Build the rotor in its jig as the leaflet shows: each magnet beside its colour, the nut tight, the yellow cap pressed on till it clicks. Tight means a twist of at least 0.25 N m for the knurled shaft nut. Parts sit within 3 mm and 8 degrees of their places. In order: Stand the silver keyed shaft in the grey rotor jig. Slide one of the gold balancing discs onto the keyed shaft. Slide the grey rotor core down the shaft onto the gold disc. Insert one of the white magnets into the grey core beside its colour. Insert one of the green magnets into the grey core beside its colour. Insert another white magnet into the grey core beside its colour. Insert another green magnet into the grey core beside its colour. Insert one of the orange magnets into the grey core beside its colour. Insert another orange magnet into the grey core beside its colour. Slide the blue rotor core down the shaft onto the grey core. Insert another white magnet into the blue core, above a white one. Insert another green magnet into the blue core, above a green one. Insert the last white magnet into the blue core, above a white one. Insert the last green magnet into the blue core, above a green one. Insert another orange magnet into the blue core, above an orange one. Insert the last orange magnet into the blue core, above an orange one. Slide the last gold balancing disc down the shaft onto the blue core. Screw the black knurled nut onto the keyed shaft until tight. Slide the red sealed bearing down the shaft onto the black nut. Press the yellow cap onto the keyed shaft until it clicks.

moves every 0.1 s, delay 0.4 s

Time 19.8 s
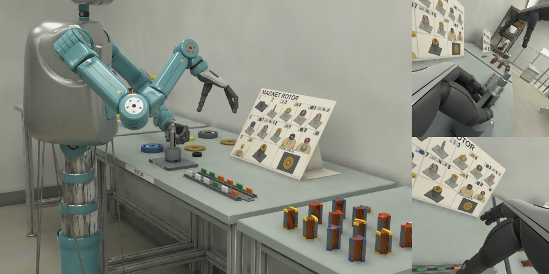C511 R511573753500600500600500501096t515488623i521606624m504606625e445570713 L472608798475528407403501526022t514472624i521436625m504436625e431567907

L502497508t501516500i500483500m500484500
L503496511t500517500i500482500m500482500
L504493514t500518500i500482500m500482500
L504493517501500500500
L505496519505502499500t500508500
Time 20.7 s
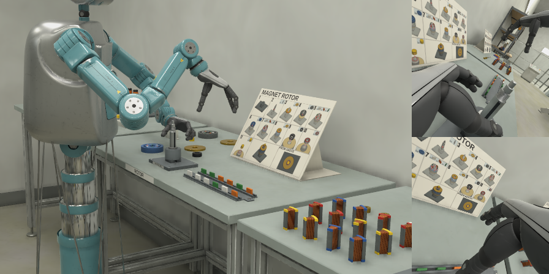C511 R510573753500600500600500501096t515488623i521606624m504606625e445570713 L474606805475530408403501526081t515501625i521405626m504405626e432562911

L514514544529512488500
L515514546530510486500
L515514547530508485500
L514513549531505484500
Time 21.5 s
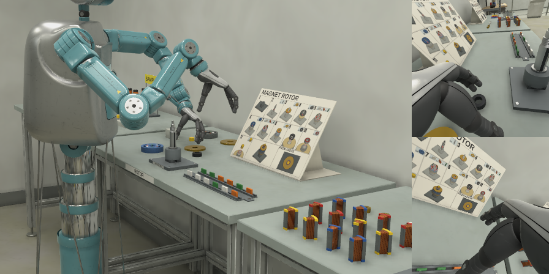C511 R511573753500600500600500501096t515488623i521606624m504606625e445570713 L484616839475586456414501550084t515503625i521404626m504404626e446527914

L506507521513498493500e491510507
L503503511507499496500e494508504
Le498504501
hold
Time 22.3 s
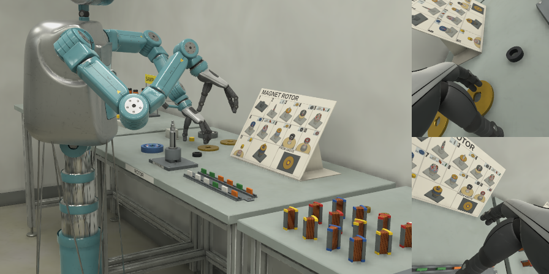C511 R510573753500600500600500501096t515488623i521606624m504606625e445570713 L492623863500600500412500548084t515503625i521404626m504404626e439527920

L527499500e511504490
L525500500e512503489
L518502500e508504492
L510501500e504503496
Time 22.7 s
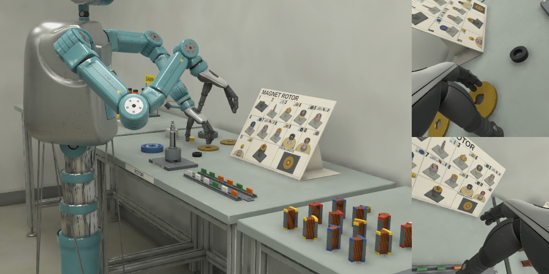C511 R510573753500600500600500501096t515488623i521606624m504606625e445570713 L496623863500600500412500548084t515503625i521404626m504404626e440527919

Le501502499
hold
hold
Lm501491500
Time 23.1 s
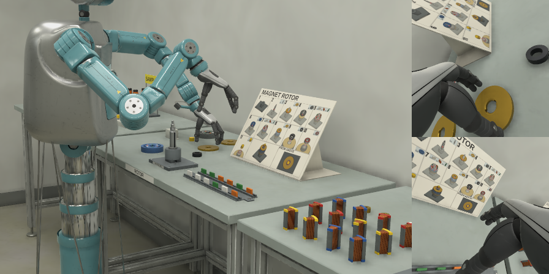C511 R511573753500600500600500501096t515488623i521606624m504606625e445570713 L505623863500600500412500548084t515503625i521404626m504404626e445528915

Lm501485498
Lm500485498
Lm500487497
Lm500491499
Lm500493499
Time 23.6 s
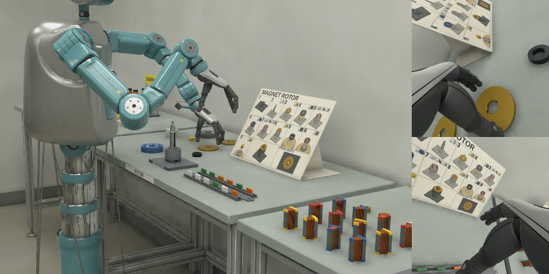C511 R510573753500600500600500501096t515488623i521606624m504606625e445570713 L505623863500600500412500548085t515503625i521404626m504402626e445529915

Lm500494499
hold
hold
L502507502
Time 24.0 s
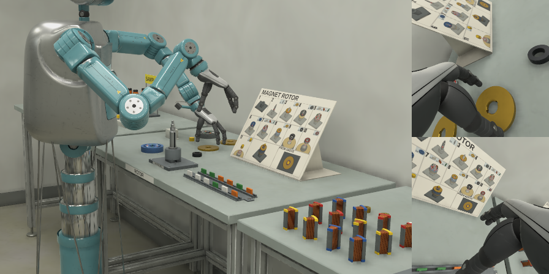C511 R510573753500600500600500501096t515488623i521606624m504606625e445570713 L505623863500600500412500548095t515503625i521404626m504383623e445529915

L503513503
L502514502
L501510501
L500509501
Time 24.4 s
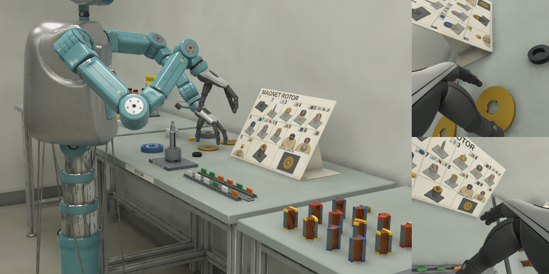C511 R510573753500600500600500501096t515488623i521606624m504606625e445570713 L505623863500600500412500548096t515503625i521404626m504378622e445529915

L500508500
L500506500
hold
hold
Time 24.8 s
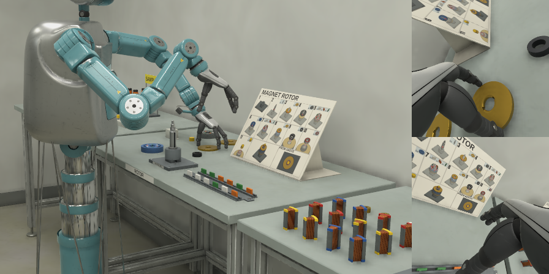C511 R510573753500600500600500501096t515488623i521606624m504606625e445570713 L506628864500600500412500548096t515504625i521404625m504378622e446532913

L500503500501500500500t503482500i500512501
Lt503481500i500513501
hold
hold
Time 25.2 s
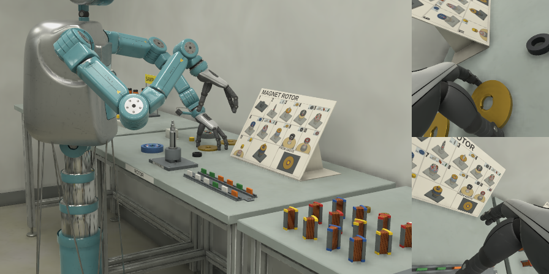C511 R510573753500600500600500501096t515488623i521606624m504606625e445570713 L506630864500600499412501548096t515505624i521403625m504378622e445534913

Lt501486500i500514501
hold
Li500515501
hold
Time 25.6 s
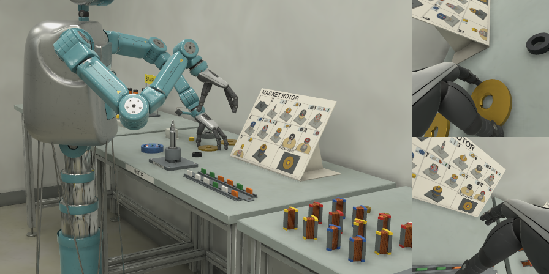C511 R510573753500600500600500501096t515488623i521606624m504606625e445570713 L506630864500600500412500548096t516501624i521402625m504378622e445534913

hold
L500501499
L500500499
L501498500
L501496500
L501493500
L500489500
L500483500
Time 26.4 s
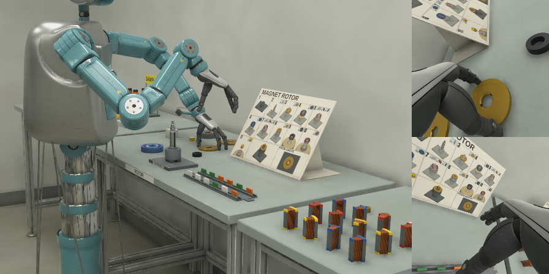C511 R510573753500600500600500501096t515488623i521606624m504606625e445570713 L506630864500600501412500548095t516500624i522401624m504378622e445534913

L500479499
L500483499
hold
hold
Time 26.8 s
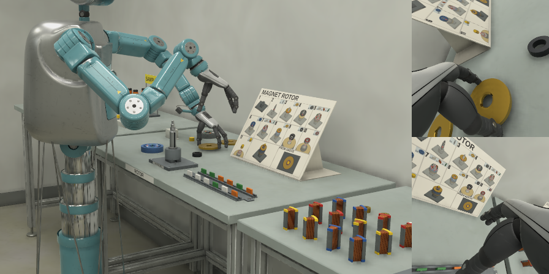C511 R511573753500600500600500501096t515488623i521606624m504606625e445570713 L506627864500600500412500548095t516499624i522401624m504378622e445532914

L500499500
hold
L498496496500499500500
L495493488499496500500
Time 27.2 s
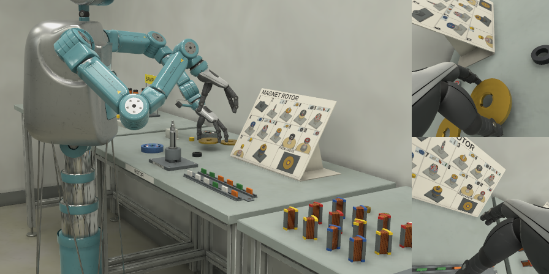C511 R511573753500600500600500501096t515488623i521606624m504606625e445570713 L506622864500600500412500548095t516499624i522401624m504378622e445528915

L491486479499492500500
L488479471500488500500
L487472464500485500500
L486467460499483500500
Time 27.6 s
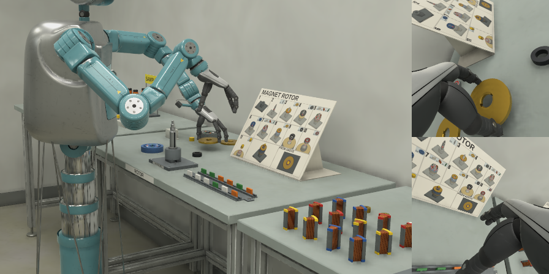C511 R511573753500600500600500501096t515488623i521606624m504606625e445570713 L505620862500600500411500546095t516499624i522401624m504378622e444528915

L484465459499483500500
L483465459499483501500e522494475
L481466459500483501500e526491469
L480468458500484500500e527492464
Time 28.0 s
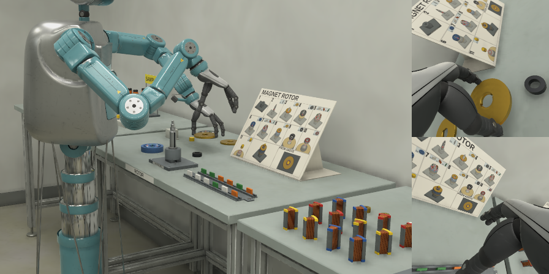C511 R510573753500600500600500501096t515488623i521606624m504606625e445570713 L501612850500600500405500530095t516499624i522401624m504378622e444530915

L478470458500484500500e527495458
L476472457500483501500e526497453
L474476456500483501500e524499445
L473480455499483500500e521497440
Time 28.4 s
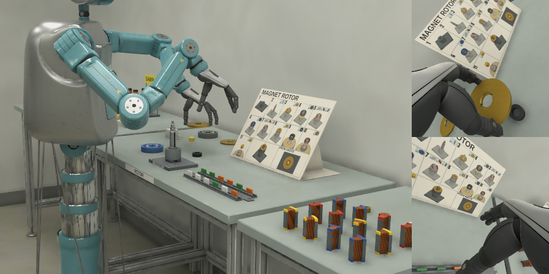C511 R511573753500600500600500501096t515488623i521606624m504606625e445570713 L493597833500600499400500505095t516499624i522401624m504378622e452528906

L472485457499484500500e516490436
L473489460500485500500e511484438
L477494466500488500500e505482446
L483501476500491500500e500485458
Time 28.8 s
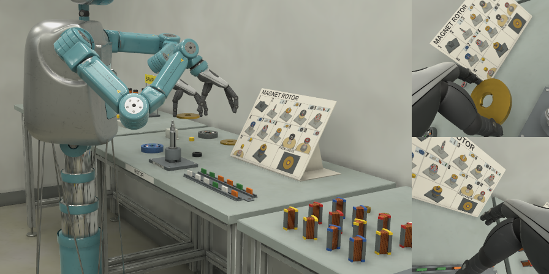C511 R511573753500600500600500501096t515488623i521606624m504606625e445569713 L482587815500600498402499481095t516499624i522401624m504378622e463527886

L490503486500494500500e499490475
Le499496489
L499500499
hold
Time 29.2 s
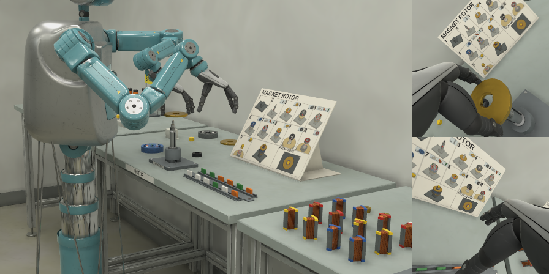C511 R510573753500600500600500501096t515488623i521606624m504606625e445570713 L472584799501600497408500462095t516499624i522401624m504378622e468522861

L500499500
L500500500
L500508501499500500500
L500518502
L500523502499499501500
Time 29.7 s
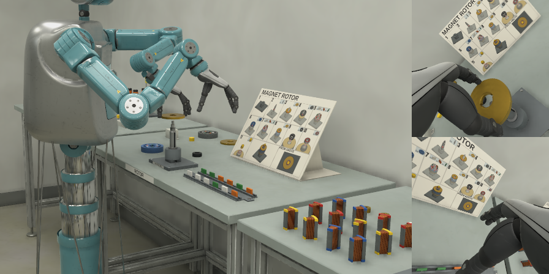C511 R511573753500600500600500501096t515488623i521606624m504606625e445570713 L470585797501600497409500458095t516499624i522401624m504378622e467519855

L500522501
L500520500500500500500e500508498
L500516500
L500513500
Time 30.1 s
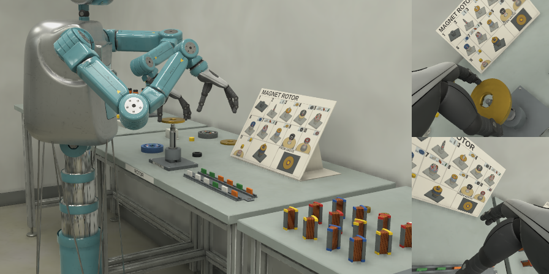C511 R511573753500600500600500501096t515488623i521606624m504606625e445570713 L470590797500600497409499458095t516499624i522401624m504378622e467522855

L499510500
L500509500
L500509500
L500511500
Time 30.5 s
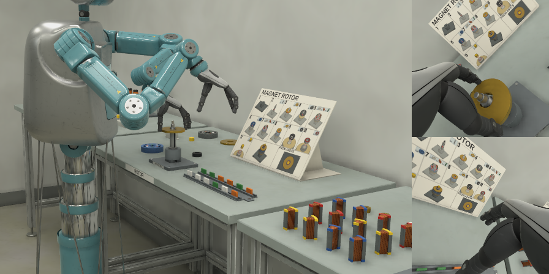C511 R511573753500600500600500501096t515488623i521606624m504606625e445570713 L470598797500600496409499458095t516499624i522401624m504378622e467526854

L500512500e498514500
L500513500500498500500e497520502
L499514500
L499512500499498499500
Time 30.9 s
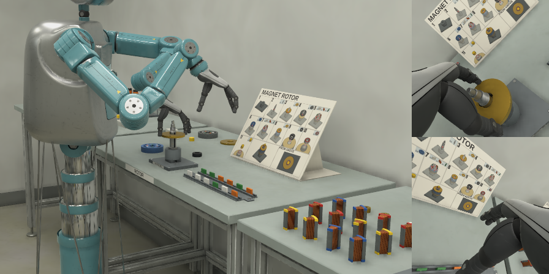C511 R511573753500600500600500501096t515488623i521606624m504606625e445570713 L470603797500600496409499458095t516499624i522401624m504378622e467530854

L500509500499498499500
L500504500
L500501500
hold
